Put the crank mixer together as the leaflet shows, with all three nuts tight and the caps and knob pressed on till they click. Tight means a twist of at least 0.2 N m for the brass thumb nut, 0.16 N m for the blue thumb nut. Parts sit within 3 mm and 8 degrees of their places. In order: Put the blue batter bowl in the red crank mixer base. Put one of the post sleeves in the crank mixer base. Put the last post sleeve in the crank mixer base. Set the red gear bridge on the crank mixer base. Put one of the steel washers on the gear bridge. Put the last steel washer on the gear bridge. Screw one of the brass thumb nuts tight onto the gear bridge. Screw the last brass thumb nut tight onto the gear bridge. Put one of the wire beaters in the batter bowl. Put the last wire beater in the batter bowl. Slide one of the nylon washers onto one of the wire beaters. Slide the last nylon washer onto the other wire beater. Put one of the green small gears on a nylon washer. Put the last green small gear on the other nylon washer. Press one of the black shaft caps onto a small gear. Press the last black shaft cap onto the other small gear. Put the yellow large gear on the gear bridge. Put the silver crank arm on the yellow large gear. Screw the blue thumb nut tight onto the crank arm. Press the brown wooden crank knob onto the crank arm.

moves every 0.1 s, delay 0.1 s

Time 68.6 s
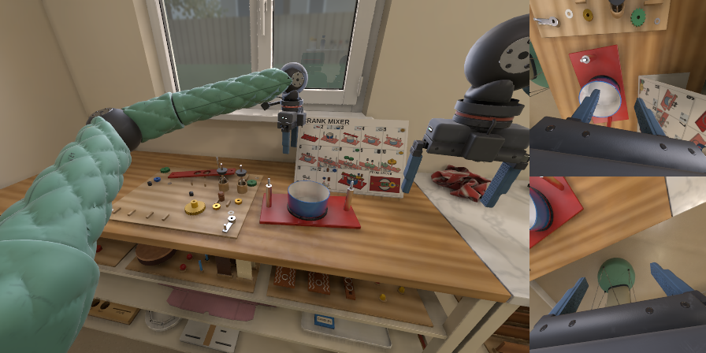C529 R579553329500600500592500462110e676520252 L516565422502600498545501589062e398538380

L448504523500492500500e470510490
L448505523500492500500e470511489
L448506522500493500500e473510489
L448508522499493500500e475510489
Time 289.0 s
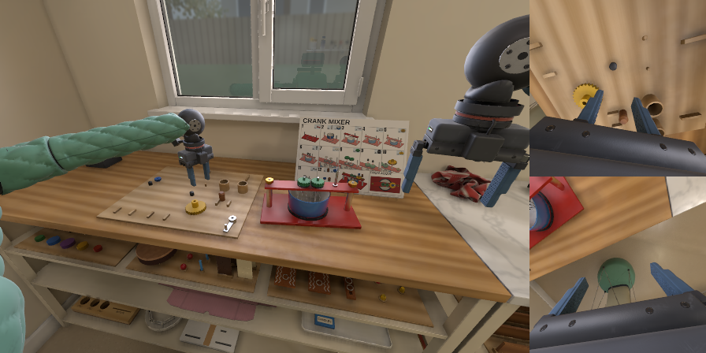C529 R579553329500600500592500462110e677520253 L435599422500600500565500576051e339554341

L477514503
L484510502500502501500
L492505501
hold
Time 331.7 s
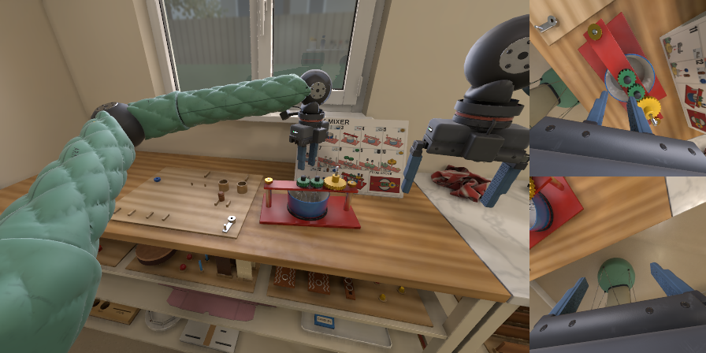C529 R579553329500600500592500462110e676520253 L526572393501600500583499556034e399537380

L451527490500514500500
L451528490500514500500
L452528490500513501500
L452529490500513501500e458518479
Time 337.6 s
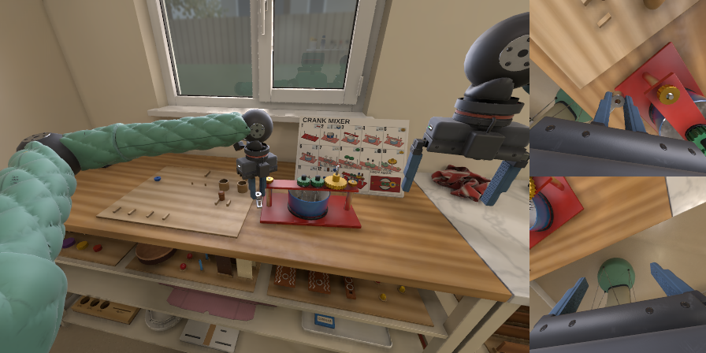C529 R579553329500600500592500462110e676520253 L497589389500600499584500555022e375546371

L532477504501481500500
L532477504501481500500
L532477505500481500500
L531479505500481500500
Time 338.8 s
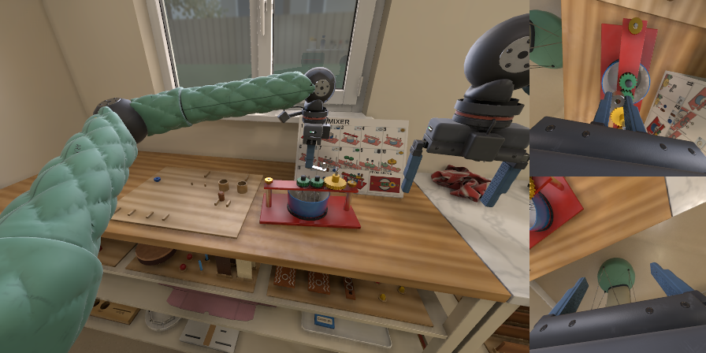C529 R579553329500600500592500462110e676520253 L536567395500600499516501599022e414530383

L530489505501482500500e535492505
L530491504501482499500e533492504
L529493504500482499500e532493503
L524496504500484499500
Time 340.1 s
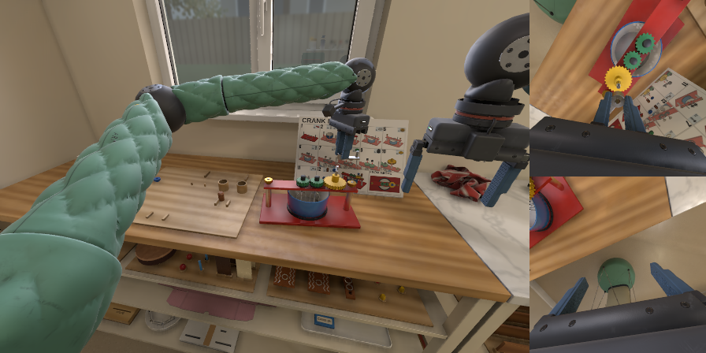C529 R579553329500600500592500462110e676520252 L558563399500600500470500596022e433524384

L497499499
L497499499
hold
hold
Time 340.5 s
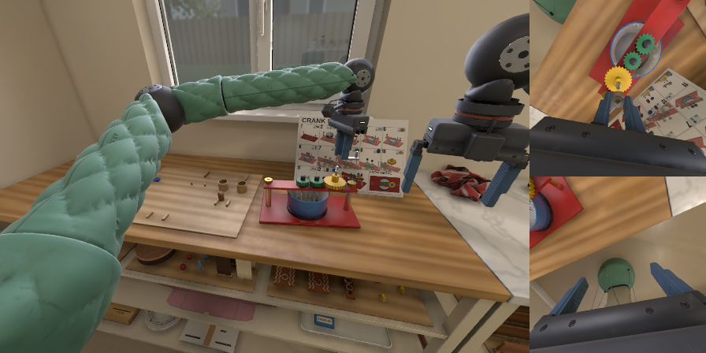C529 R579553329500600500592500462110e675520252 L558563399500600500470500596022e433524384

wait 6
L498498499
hold
hold
hold
L496503499
L493509498500500499500
L493512498
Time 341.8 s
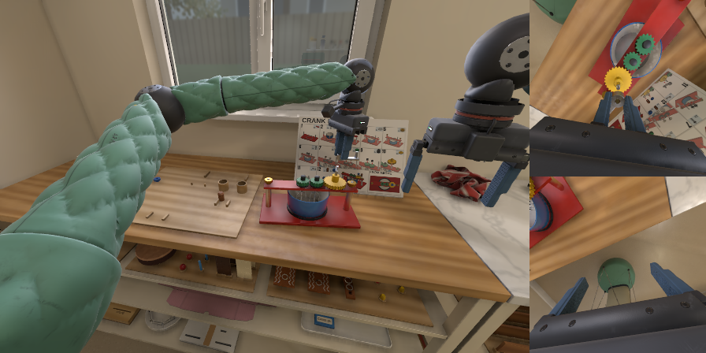C529 R579553329500600500592500462110e675520253 L557565399500600500471500596022e431526385

L495510498
L498505498
hold
hold
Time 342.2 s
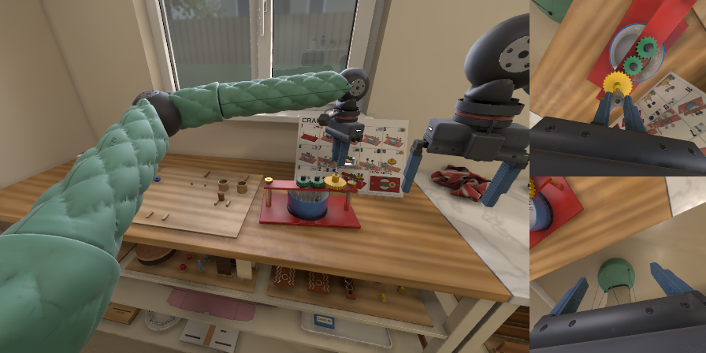C529 R579553329500600500592500462110e676520252 L556569398500600500470501596022e430527385

hold
L499500500
L499501500
L499502499
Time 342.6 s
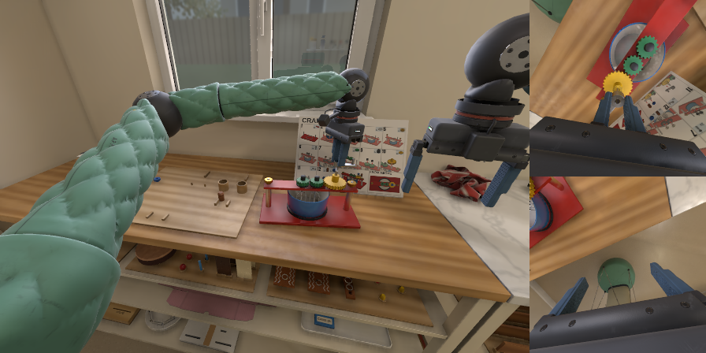C529 R579553329500600500592500462110e676520252 L556569398500600500470500596022e430528385

L499502499
L499504499
L498506499
L498508499e502504501
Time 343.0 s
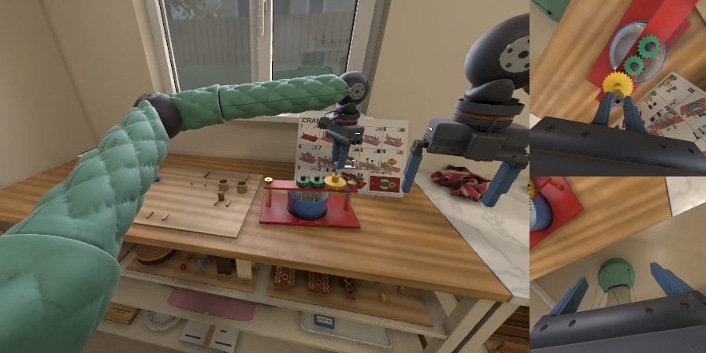C529 R579553329500600500592500462110e676520252 L556571398500600500470500596022e430529385

L499507500e503503501
L499503499e505506502
Le505506502
hold
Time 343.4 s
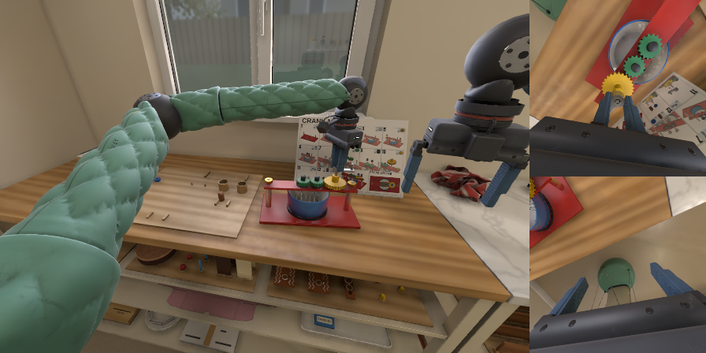C529 R579553329500600500592500462110e676520253 L556573398501600500470500596022e430529386

L499502499500500500500
L499501499
L499500499
L499498499
L499498500
L499499500
hold
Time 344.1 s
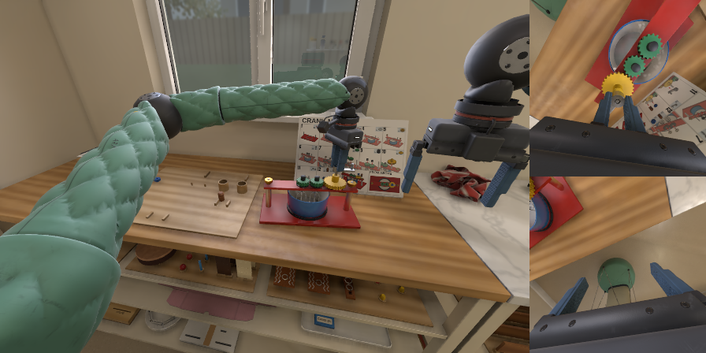C529 R579553329500600500592500462110e676520252 L556573398500600500470500596022e430529385

L498499499
hold
L498498499
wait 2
L499498499
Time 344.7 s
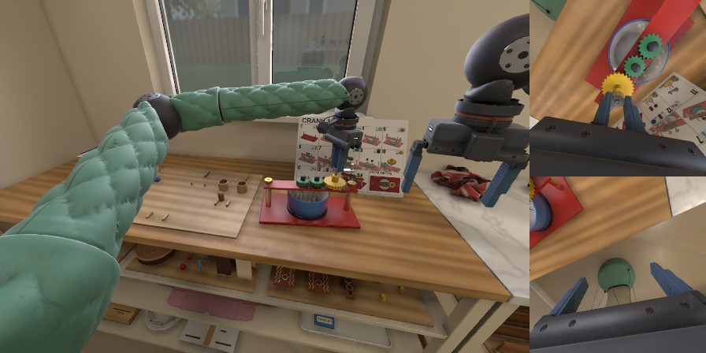C529 R579553329500600500592500462110e676520252 L556573398500600500470500596022e430529385

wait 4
L499498500
L499500500
L498501499
hold
hold
hold
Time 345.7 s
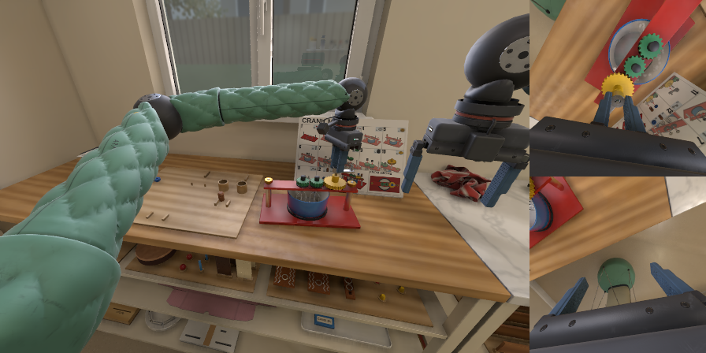C529 R579553329500600500592500462110e675520252 L556574398500600500470500596022e430529385

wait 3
L499502499
L499506499
L499507499
L499504500
hold
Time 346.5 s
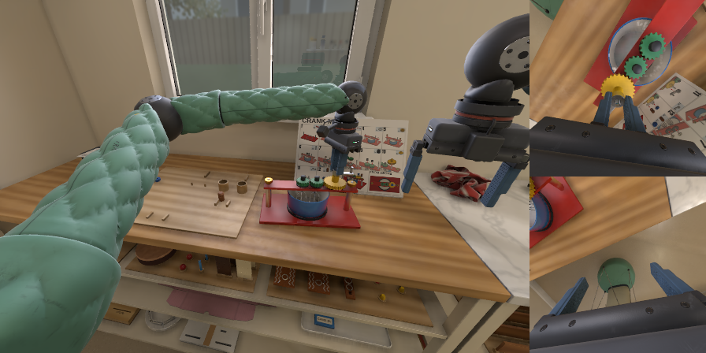C529 R579553329500600500592500462110e676520252 L556577398500600500470500596022e430531386

L499499499
hold
hold
L498499500500500500515
L498499500500500500509
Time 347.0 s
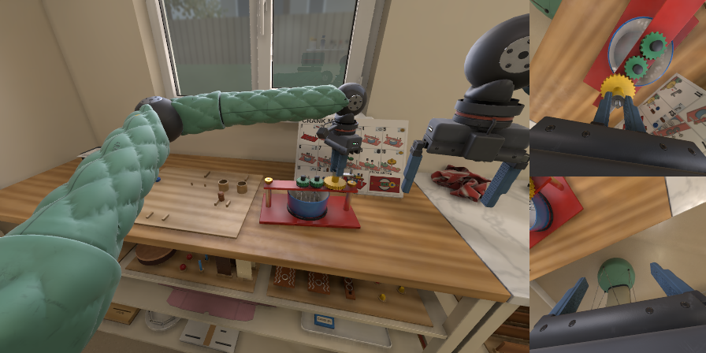C529 R579553329500600500592500462110e676520252 L556577398500600500470500596022e430531386

hold
hold
hold
hold
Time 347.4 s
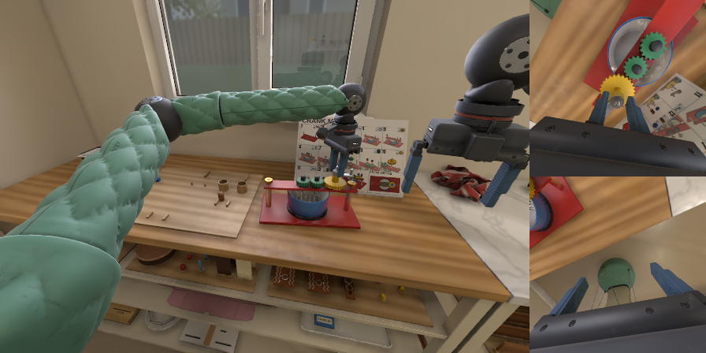C529 R579553329500600500592500462110e676520252 L556577398500600500470500596031e430531386

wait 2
L498488499500500500508
L496478500500499500500
L488472502500497500500
L477474505500495500500e486491496
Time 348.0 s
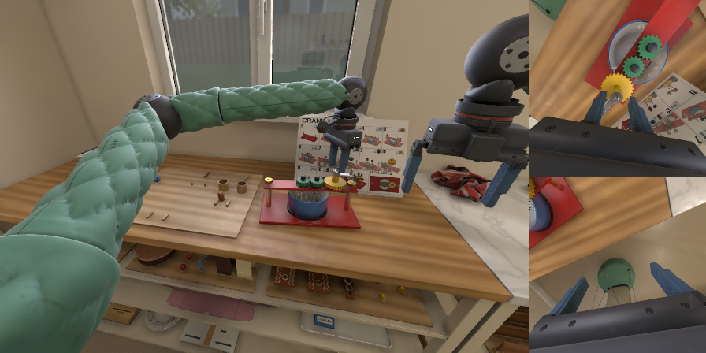C529 R579553329500600500592500462110e675520252 L554571399500600500469500595039e429528385

L463480510500492500500e473495495
L451486514500489500500e462501494
L445494515500487500500e457506493
L443500516500486500500e456507491
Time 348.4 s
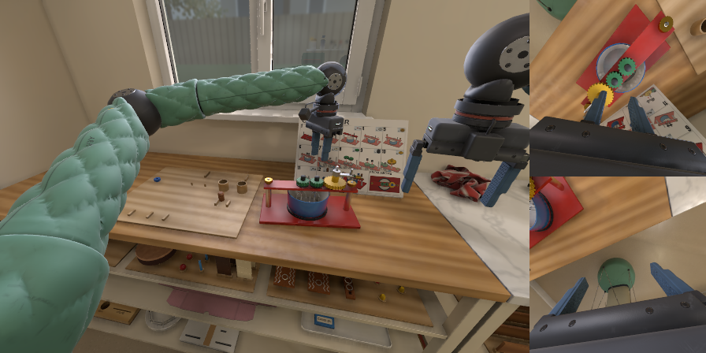C529 R579553329500600500592500462110e676520253 L536565404500600500455500589039e412527382

L444504516500487500500e457510490
L444505516500487500500e456511488
L444507515500487500500e460513488
L444508516500486500500e459513486
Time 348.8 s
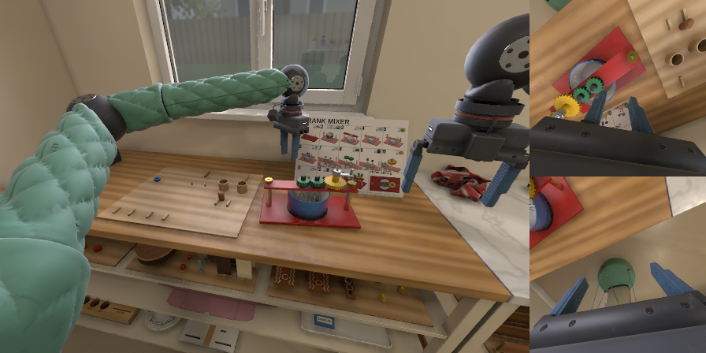C529 R579553329500600500592500462110e676520252 L513567411501600500439500579039e393530377

L444510516500486500500e461513485
L444511515500487500500e463513484
L445512515500487501500e466514484
L445512515500487501500e469513484
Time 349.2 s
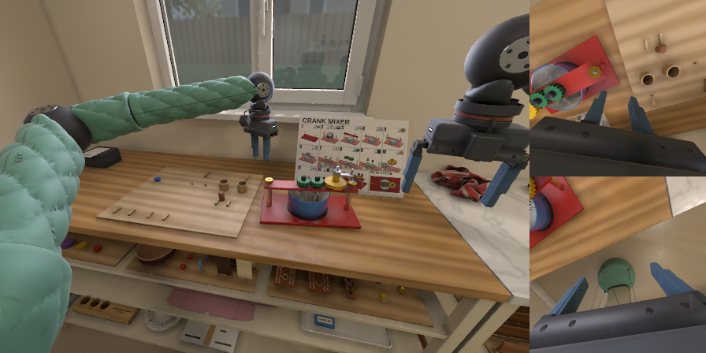C529 R579553329500600500592500462110e676520253 L491572419501600500425500566039e375535369

L446513515500487500500e470512483
L445513515500487500500
L446513515500487500500
L447513515500487501500
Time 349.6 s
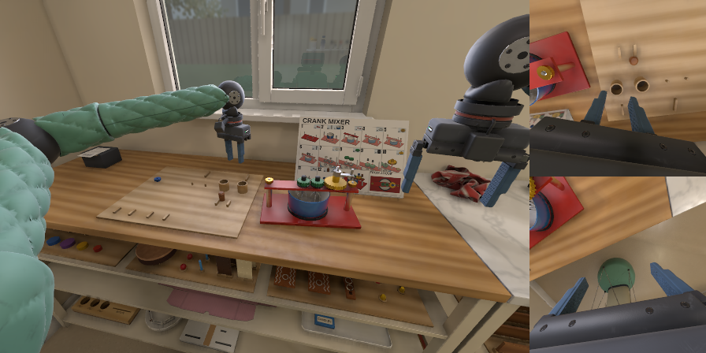C529 R579553329500600500592500462110e676520253 L468579426501600500414501551039e361540360

L446514515500487501500
L447514515500487500500e478509482
L446515515500487500500
L446515515500487500500
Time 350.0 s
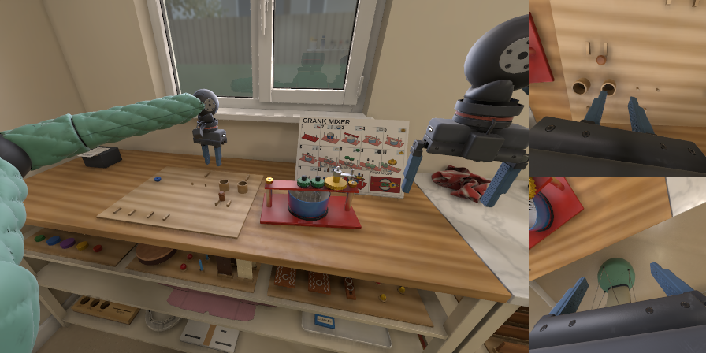C529 R579553329500600500592500462110e677520253 L446585433501600500406501534039e350545351

L446515514500487501500
L447515515501487501500
L447516515501487500500e487506486
L447515515500487500500
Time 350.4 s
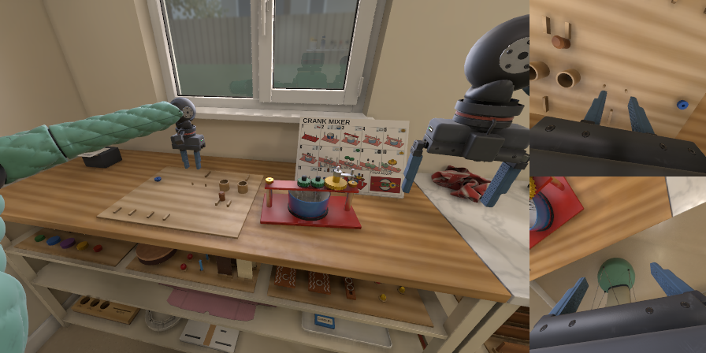C529 R579553329500600500592500462110e677520252 L424593440501600500401501516039e342549343

L446515515500487500500
L447516514500487501500
L446517514501487501500
L449514514501488500500
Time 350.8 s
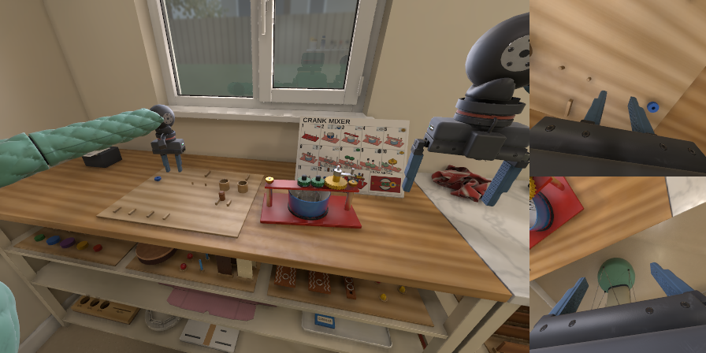C529 R579553329500600500592500462110e677520252 L401600446501600500400501497039e337552337

L455512513500489500500e498501497
L462509510500491501500
L472506507501493501500
L480505505501495501500
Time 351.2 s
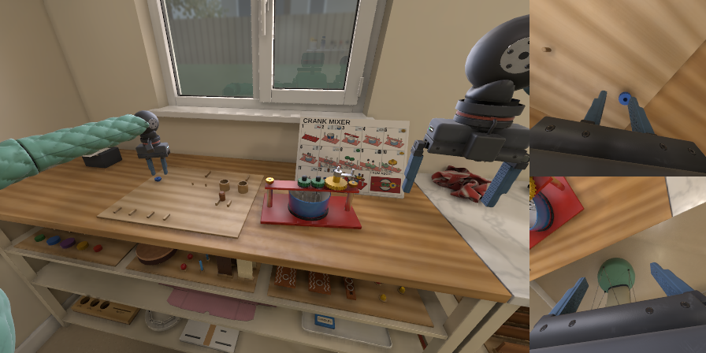C529 R580553329500600500592500462110e677520252 L385605451501600500401500484039e335554335

L491501502
L497498500500499500500
hold
hold
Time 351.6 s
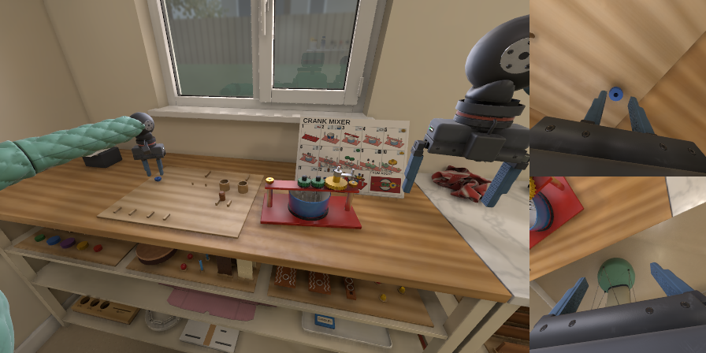C529 R580553329500600500592500462110e677520252 L383606452501600500402501481039e334554335

hold
hold
L502498499
L503498499
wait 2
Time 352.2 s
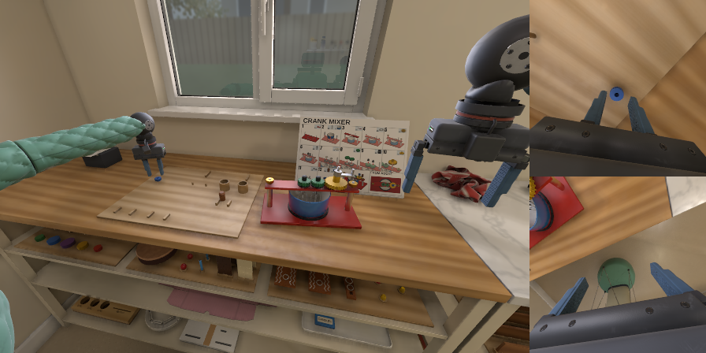C529 R580553329500600500592500462110e677520252 L383606452500600500402500481039e335554335

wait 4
L501506499
L500514500
L500516499
L500512499
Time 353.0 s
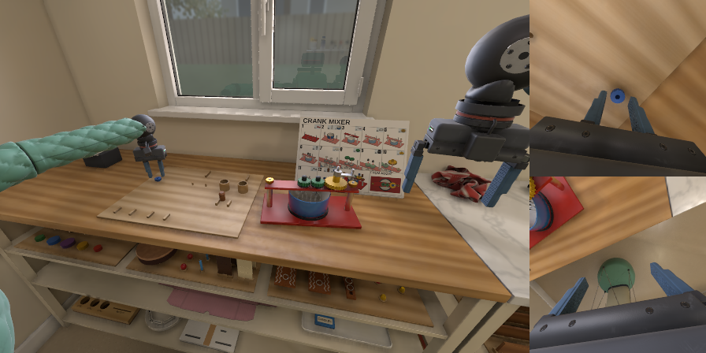C529 R580553329500600500592500462110e677520252 L383610453500600500402500481039e335555335

L501505499
hold
hold
hold
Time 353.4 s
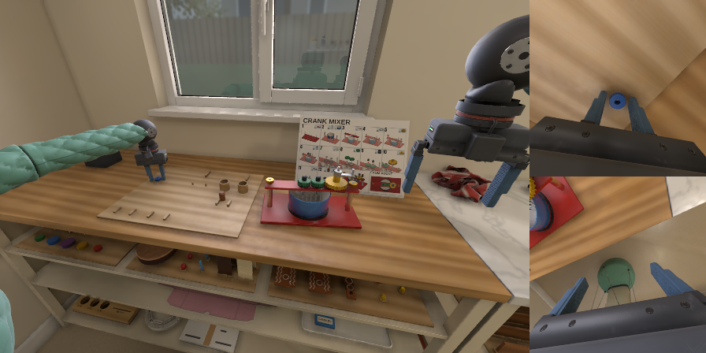C529 R580553329500600500592500462110e677520252 L383613453500600500402500481039e335555335

L500498499500500500484
hold
hold
hold
hold
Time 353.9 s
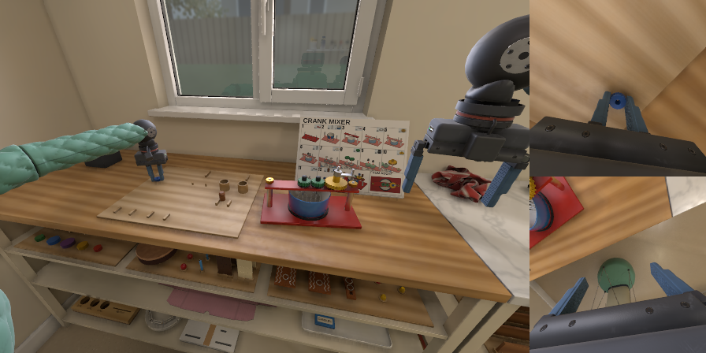C529 R580553329500600500592500462110e677520252 L383613453501600500402500481026e335555335

hold
L501494498500500500496
L501488498
L501484499
L500483499
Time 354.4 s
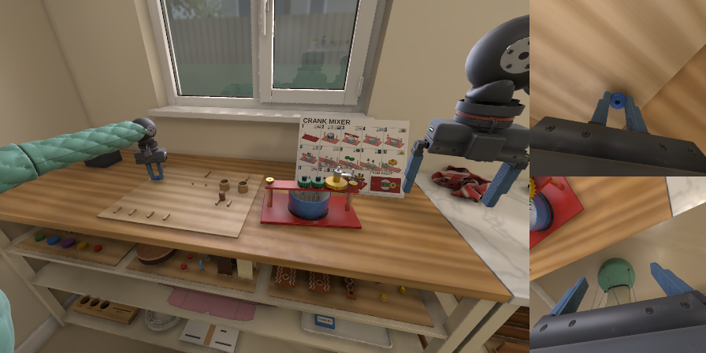C529 R580553329500600500592500462110e677520252 L383609453501600500402501481026e335555335

L500486499
hold
hold
hold
